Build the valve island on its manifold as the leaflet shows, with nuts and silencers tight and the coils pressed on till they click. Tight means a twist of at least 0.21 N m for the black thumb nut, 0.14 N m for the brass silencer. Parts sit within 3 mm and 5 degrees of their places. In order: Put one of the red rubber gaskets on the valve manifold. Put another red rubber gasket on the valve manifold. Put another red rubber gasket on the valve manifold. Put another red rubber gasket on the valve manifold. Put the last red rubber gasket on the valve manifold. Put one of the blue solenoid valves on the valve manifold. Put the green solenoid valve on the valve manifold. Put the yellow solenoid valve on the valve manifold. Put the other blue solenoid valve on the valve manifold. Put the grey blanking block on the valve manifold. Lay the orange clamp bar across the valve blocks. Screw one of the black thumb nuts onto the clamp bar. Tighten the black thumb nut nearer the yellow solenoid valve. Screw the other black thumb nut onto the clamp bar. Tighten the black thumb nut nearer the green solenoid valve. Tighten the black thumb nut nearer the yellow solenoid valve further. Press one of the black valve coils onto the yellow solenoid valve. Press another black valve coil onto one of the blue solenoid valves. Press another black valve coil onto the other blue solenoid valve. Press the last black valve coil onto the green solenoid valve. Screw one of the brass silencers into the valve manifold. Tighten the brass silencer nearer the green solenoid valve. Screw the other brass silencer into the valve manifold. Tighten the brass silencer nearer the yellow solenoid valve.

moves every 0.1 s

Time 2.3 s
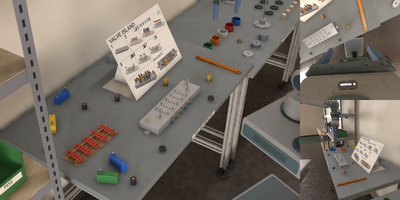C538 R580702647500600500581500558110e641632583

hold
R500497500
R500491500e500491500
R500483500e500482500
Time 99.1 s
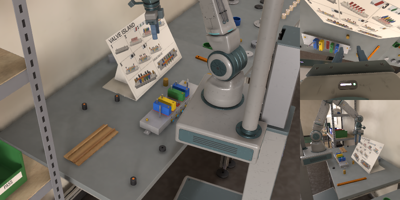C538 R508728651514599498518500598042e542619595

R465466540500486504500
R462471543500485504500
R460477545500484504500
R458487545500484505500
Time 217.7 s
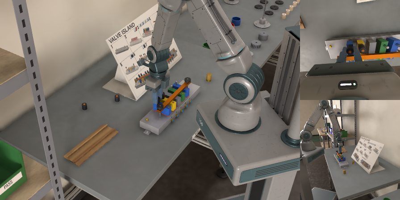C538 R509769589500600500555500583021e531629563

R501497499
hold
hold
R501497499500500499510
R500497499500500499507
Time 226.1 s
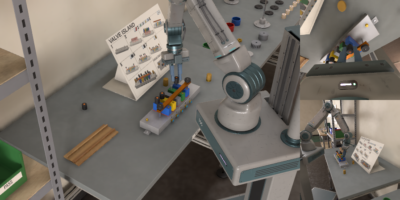C538 R530766621507597475596500529021e531639582

R500509500
R500508500
R500505500
hold
hold
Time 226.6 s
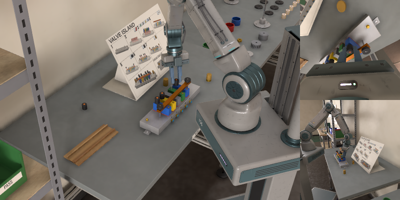C538 R530768621507597475596500529021e531640583

R500505500
R500508500
R500510500
R500512500
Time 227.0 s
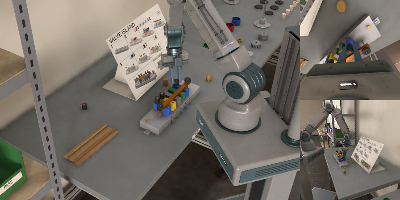C538 R530768621507596475596500529021e530641584

hold
R500511500
hold
hold
R500503500
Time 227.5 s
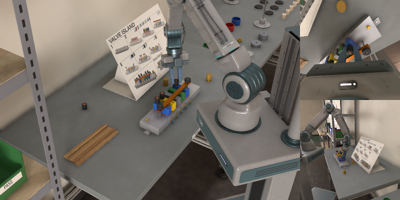C538 R530769621507596475596500529021e530641584

R500498500
R500497500
hold
hold
R500497500500500500510
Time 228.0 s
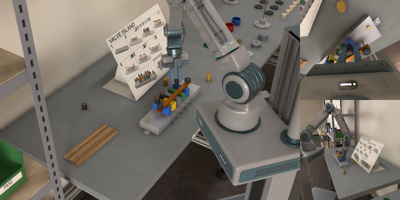C538 R530769621507596475596500529021e530641584

R500497500500500500507
hold
hold
hold
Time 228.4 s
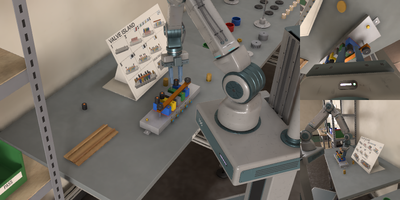C538 R530768621507597475596500529028e531640584

hold
R500485499
R497470498501499500500
R488463492501497500500
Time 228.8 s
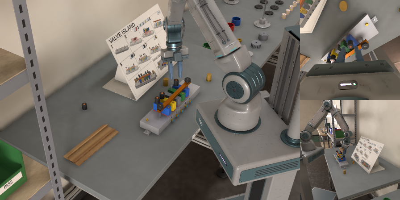C538 R529760620508597476595500530028e532637580

R478465485502495500513
R463477478503492501500
R451491472504489502500
R443502472504487502500
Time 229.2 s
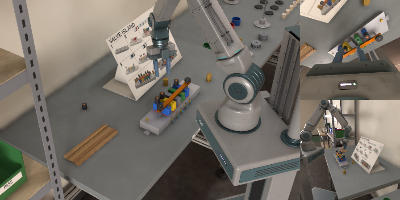C538 R515752612508598481592500540041e532630567

R439507476504487502500
R437511482504487502500
R437514487504487503500
R436517492504488503500e468525492
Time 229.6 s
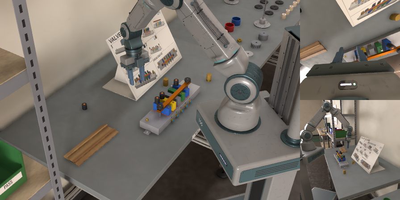C538 R485757603508599489581500559041e521636561

R436519495503488503500e467529494
R436520496503488504500
R436520497503488504500
R436519497504488504500
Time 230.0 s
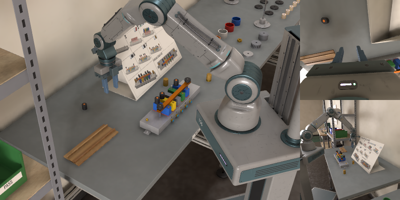C538 R461764602506600494570500571041e507649559

R437520497504488504500
R440521497503488504500
R448522499502490504500
R466521500501493503500
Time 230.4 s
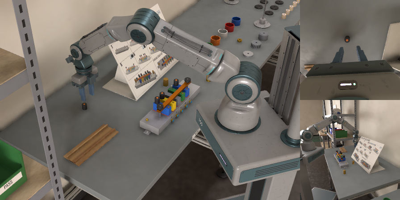C538 R433774600501600499556500583041e496667560

R483518501501497502500
R495511502
R499505501
R500502501
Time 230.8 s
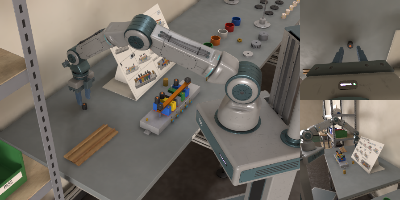C538 R431778600500600500555500583041e494673561

hold
hold
hold
R500506501
R500512502
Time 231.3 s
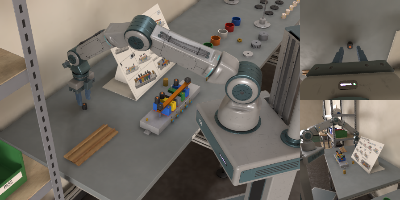C538 R431780601500600500555500583041e494674561

R500518502
R500519501
R500513500
R499505500
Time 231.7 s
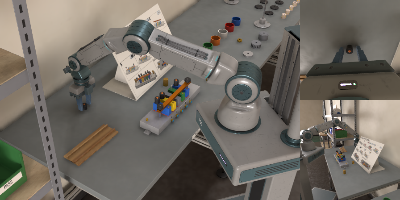C538 R431787601500600500555500583041e493679562

hold
hold
R500500499500499500460
hold
R500500500
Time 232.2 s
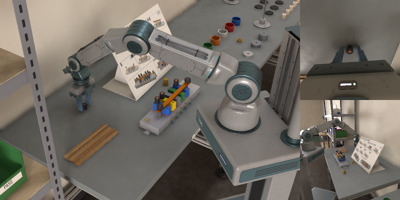C538 R431787601500600500555500584041e493679562

hold
hold
hold
hold
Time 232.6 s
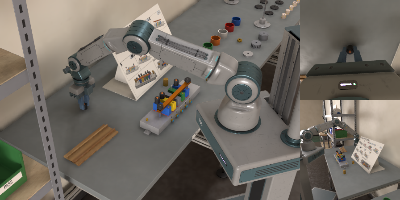C538 R431787601500600500555500584021e493679562

hold
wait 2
R504491500500501500500
R510481500500502500500
R524475500500505501500
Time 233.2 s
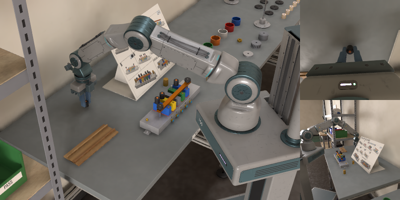C538 R434782601500600500556500583021e494675562

R540476500500508500500
R551477501500511500500
R556477501500512499500
R558478500500512499500
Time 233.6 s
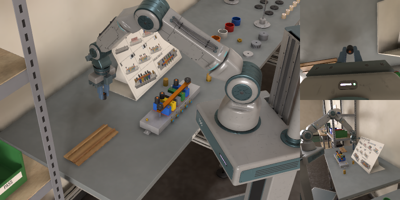C538 R455772601499600501569500573021e503655559

R558478500499512499500
R559478501499512499500
R559479502500512499500
R558480502500512500500
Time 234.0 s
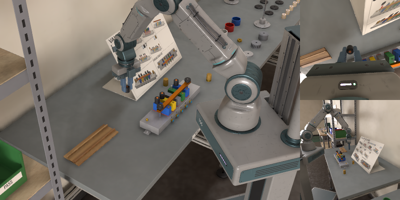C538 R480763601500600500581500559021e516639558

R558481504500513500500
R559484508500513499500
R559487512500513499500
R558492516499513499500
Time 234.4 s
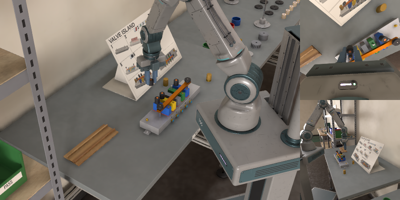C538 R505756605499600500590500543021e530628558

R556497520499512500500
R548503520500510500500
R537508516500508499500
R520512509500505499500
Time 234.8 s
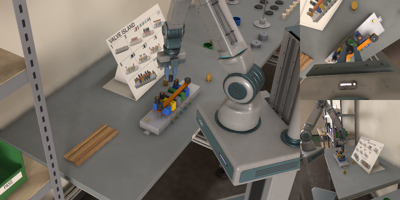C538 R524758612500600500595500530021e538626565

R508514504
R501510501
R500505500
hold
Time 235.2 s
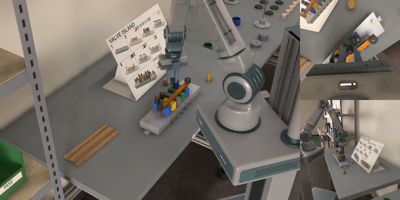C538 R525762613500600500596500529021e537628569

R500501500
hold
hold
hold
R499502500
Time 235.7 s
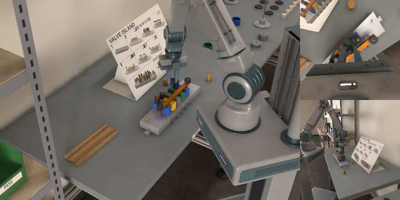C538 R525762613500600500596500529021e536628569

R499504500
R499507500501501500500
R500508500
R500509499500500500500
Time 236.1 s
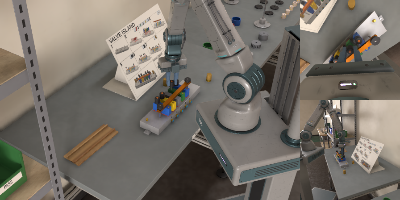C538 R525765613500600500596500528021e535629570

R500509500
R500509500
R500508500
hold
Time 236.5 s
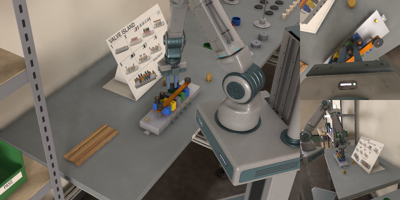C538 R525769613500600500596500528021e534632573

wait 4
R500505500
R500508500
R500510500
R500512500
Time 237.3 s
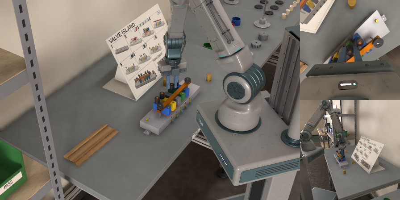C538 R525769613500600501596500528022e534632574

hold
hold
hold
R500503500
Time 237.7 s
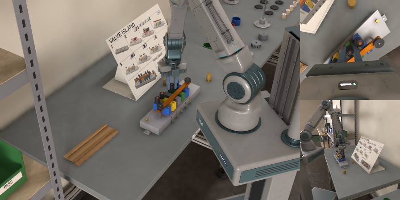C538 R525770613500600501596500529021e534632574

R500499500
R500498500
hold
hold
R500498500500500500510
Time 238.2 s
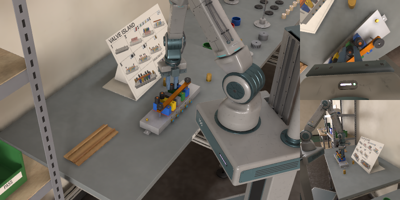C538 R525770613500600501596500529026e534632574

R500498500500500500507
hold
hold
hold
hold
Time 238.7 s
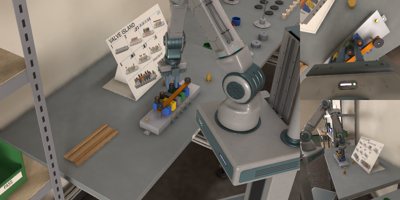C538 R525769613500600501596500529028e534632574

R501488501e500494489
R502476502500498500500e506488483
R508474507500490500500e514486489
R518480515500482500500e520490501
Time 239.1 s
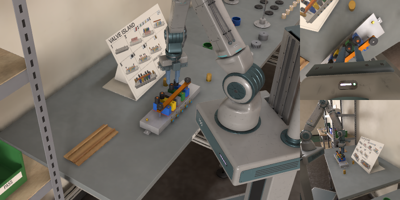C538 R526762614500600501594500534028e537628569

R528491526500470500500
R537500533500460499515
R542505537500455499500
R543507538500454500500
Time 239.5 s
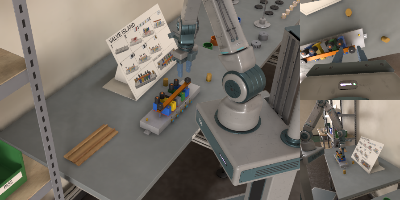C538 R540760627500600500563500578043e548628579

R543508538500454500500
R543508538500453500500
R543508538501453500500
R542510537501455500500
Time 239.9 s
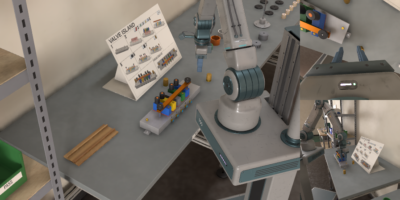C538 R559764643500600500499500600043e564632593

R535516530501462499500
R526522523500472499500
R514524513500484500500
R506522505501493500500
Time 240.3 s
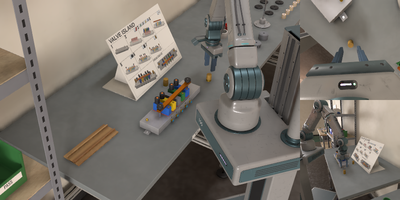C538 R570771653500600499458501591043e575640604

R501514501501498500500
R499507500
R500502500
hold
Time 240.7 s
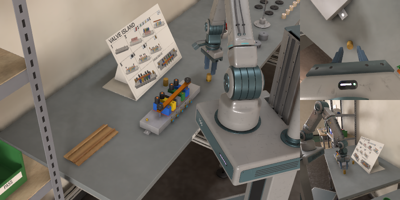C538 R571776654500600500455500589043e575643606

hold
hold
R500506500
R500512500
R500518501
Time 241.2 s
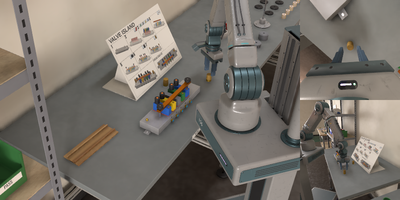C538 R571778654500600500455500589043e575645608

R500520500
R500515500
hold
R500501500
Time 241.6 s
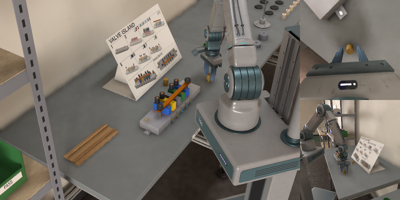C538 R571784654500600500455500590043e575649611

R500500500500500500460
R500500500500500500460
R500500500500500500460
R500500499500500500490
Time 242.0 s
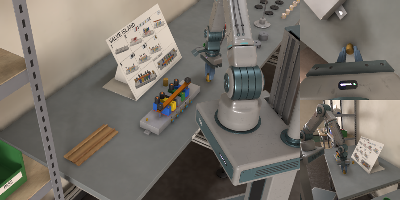C538 R571784654500600500455500590023e575649611

R500500499500500500490
R500500500500500500490
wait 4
R499491499500498500500
R496483497500493500500
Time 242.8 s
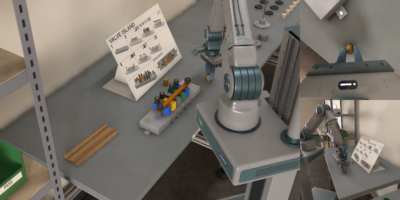C538 R571783654500600500454500589023e575648610

R488480492500481500500
R480482488500469500500
R474484485500459500500
R471485483500454500500
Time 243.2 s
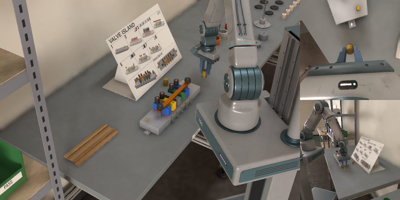C538 R563775649500600500422500562023e575641605

R469485482500452500500
R469486482500451500500
R470487482500452500500
R471488483499454500500
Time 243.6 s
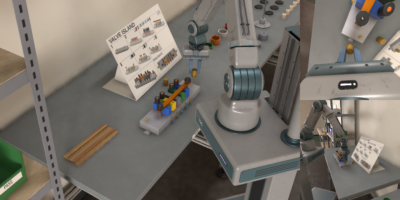C538 R550769642500600501400500495023e575637600

R476493485499462500500
R482500489500472500500e505503503
R490507494500484500500e507508508
R496511498500494500500e504509510
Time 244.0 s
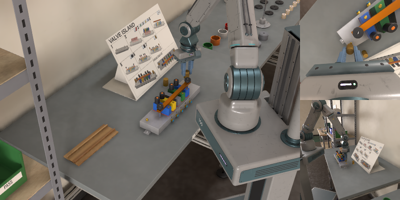C538 R542768637500600500411500454023e576637601

R499510500
R500505500
R500502500
R500501500
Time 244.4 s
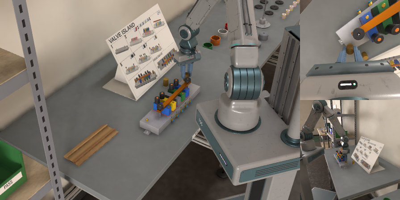C538 R542772637500600500412500452023e576639603

R500501500
hold
hold
R499501500
R498502500
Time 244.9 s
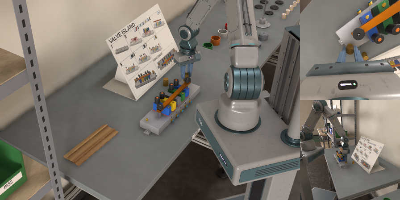C538 R542772637500600500412500453023e576640603

R499503501
R500503501
R500505500
R499506500
